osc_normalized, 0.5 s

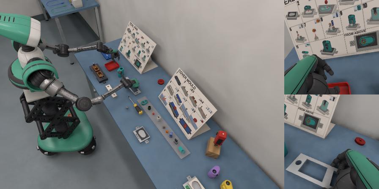R 632 -266 16, -2 38 -93, 100 7 1, 37, tips 15 8 124, 15 77 126, 6 44 73, -10 40 65, -21 39 59. L 649 36 58, 12 -27 -96, -92 -40 0, 17, tips 15 -24 124, 15 -70 125, 6 -43 74, -10 -41 66, -22 -39 59. Base. Camera 127 -1240 1237, 34 54 -77, 86 -52 1

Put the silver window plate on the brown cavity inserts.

[0.000, 0.000, 0.000, 0.000, 0.000, 0.000, 0.55, 0.003, 0.075, -0.013, 0.007, -0.074, -0.022, 0.000, 0.000, -0.024, 0.000, 0.000, -0.026, 0.005, 0.007, -0.016, -0.015, 0.043, 0.244, 0.000, 0.000, 0.000, 0.64, 0.000, 0.000, 0.000, 0.000, 0.000, 0.000, 0.000, 0.000, 0.000, 0.000, 0.000, 0.000, 0.000, 0.000, 0.000, 0.000, 0.000, 0.000]
